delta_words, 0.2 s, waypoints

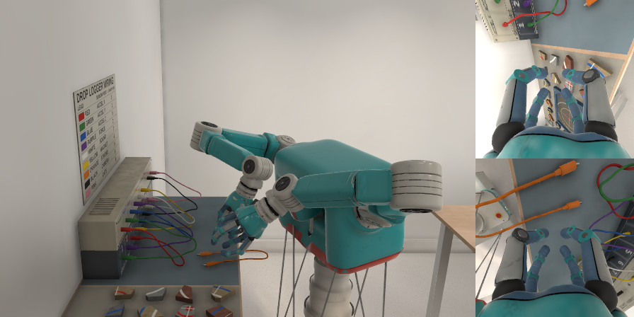R -24 590 1193, -41 91 -3, -68 -28 68, 29, tips 0 -21 123, 21 0 123, 0 21 123, -21 0 123. L -32 514 974, -77 64 4, 49 55 68, 35, tips 0 24 123, 24 0 123, 0 -24 123, -24 0 123. Base. Camera 650, 0 29 96, 100 -2 0

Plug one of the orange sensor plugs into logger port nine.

R left 24 up 4 away 4 tipleft 9 open 1t500501500i500500500m500500500r500500500 L down 1 close 1t500500500i500500500m500500500r500500500 B500500500
